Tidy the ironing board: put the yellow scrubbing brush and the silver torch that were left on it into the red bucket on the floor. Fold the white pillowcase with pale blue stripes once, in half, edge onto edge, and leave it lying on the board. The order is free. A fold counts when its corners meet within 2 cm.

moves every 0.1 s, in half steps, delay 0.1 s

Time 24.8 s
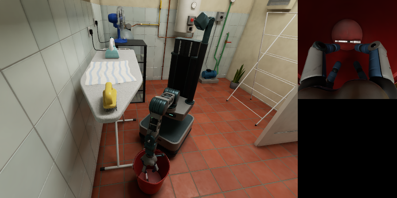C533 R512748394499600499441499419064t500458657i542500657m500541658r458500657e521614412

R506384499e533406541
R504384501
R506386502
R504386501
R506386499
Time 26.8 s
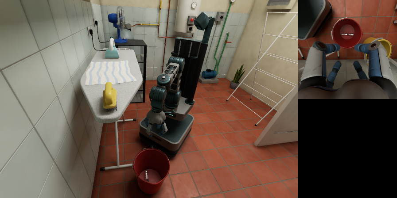C533 R516653394500600500441500420064t500458657i542500657m500541658r458500657e547570457

R500498500
R500496500
R500490500e507492497
R500484500e505484496
R500478500e501476498
R499472502e500470500
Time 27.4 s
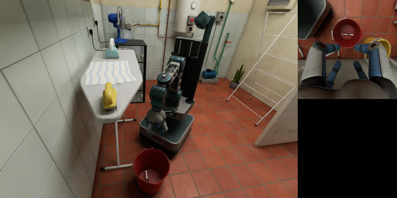C533 R516651394500600500441500420064t500458657i542500657m500541658r458500657e548568457

R502466501e500464500
R500460500e500460500
R500454500e500458500
R500446500e502458501
R500450500e500458500
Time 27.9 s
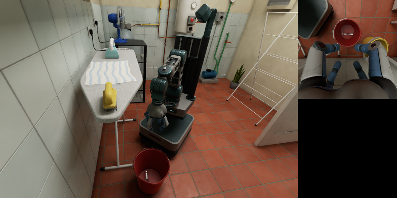C533 R516640394500600500441500420064t500458657i542500657m500541658r458500657e548559457

R500458500e498458499
R500458500e498458499
R500458500e500458500
R500458500e500458500
R500458500e500458500
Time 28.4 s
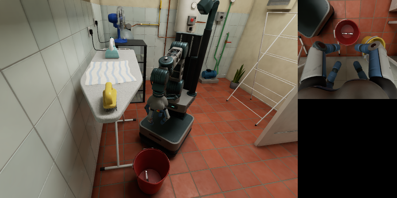C533 R516627394500600500441500420064t500458657i542500657m500541658r458500657e548545457

R500458500e498458499
R499458502e500458500
R499460502e501458498
R500458500e500458500
R501458498e498458499
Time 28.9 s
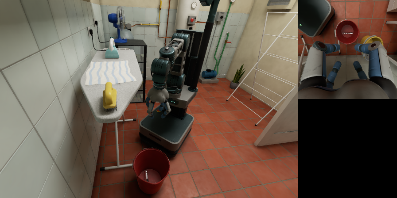C533 R516616394500600500441500420064t500458657i542500657m500541658r458500657e548534457

R500458500e498458499
R500456500e500458500
R499458502e500458500
R500458500e501458498
R500460500e499458497
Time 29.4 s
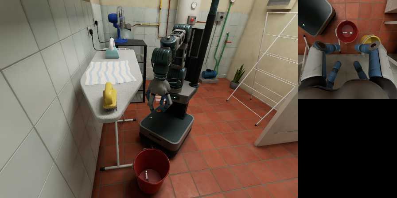C533 R516604394500600500441500420064t500458657i542500657m500541658r458500657e548523457

R500456500e498458499
R500458500e500458500
R500458500e500458500
R500458500e500458500
R500458500e500458500
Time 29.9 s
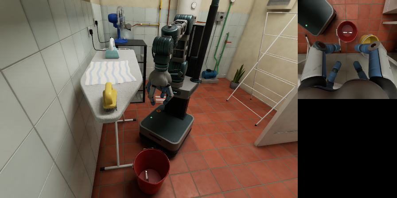C533 R516594394500600500441500419064t500458657i542500657m500541658r458500657e548514457

R500460500e498458499
R500460500e498458499
R499456502e500458500
R499456502e500458500
R500458500e501458498
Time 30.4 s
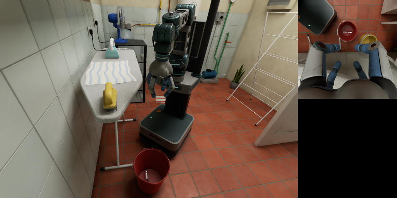C533 R516582394500600500441500420064t500458657i542500657m500541658r458500657e548500457

R500460500e499458497
R500458500e500458500
R500458500e500458500
R500456500e500458500
R500458500e498458499
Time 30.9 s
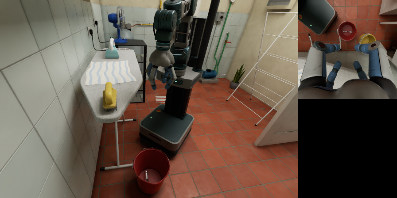C533 R516570394500600500441500420064t500458657i542500657m500541658r458500657e548489457

R500458500e498458499
R500460500e499458497
R500460500e501458498
R500464500e499458497
R500470500e499460497
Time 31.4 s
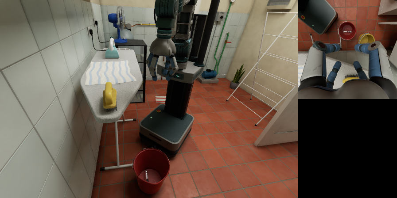C533 R516560394500600500441500420064t500458657i542500657m500541658r458500657e548477457

R500476500e498468499
R500482500e500480500
R500488500
hold
R500498500
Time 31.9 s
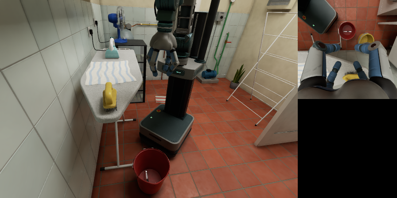C533 R516556394500600500441500420064t500458657i542500657m500541658r458500657e548473457

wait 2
R486500496t500496500i504500501m500504500r496500500
R469498489500498500500
R445498478499498502500
R427500469497496501500i502500500
R413500461496496502500
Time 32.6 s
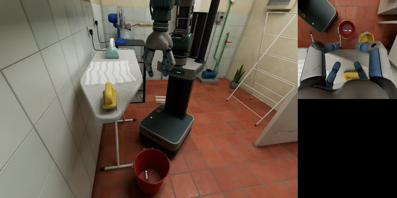C533 R508556391499600500442499419071t500455657i545500658m500545658r455500657e541474451

R402500459496496502500
R401498458496496502500
R399500457496494502500
R401500458495494504500
R402500459495496504500
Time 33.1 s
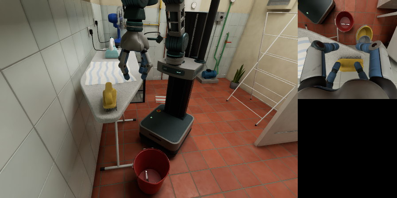C533 R482556379498600497446497416072t500454657i546500658m500545658r455500657e522483439

R412498463495496504500
R423500468496496502500
R446500476
R465500484
R484498492
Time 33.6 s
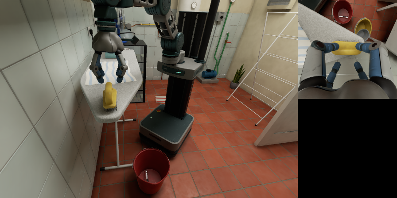C533 R463556372497600495448494415072t500454657i546500658m500545658r455500657e509493433

R494498498499500502500
R500498500
hold
R500504500
R499518502
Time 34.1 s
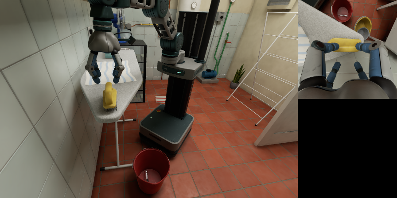C533 R461556370496600495448493415072t500454657i546500658m500545658r455500657e507495432

R502534501
R502544501
R502546501
R500540500
R501530498
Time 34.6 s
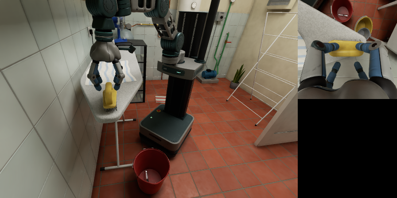C533 R461565371496600495448494415072t500454657i546500658m500545658r455500657e508495431

R500518500
hold
hold
hold
R500500500t500505500i495500500m500494500r505500500
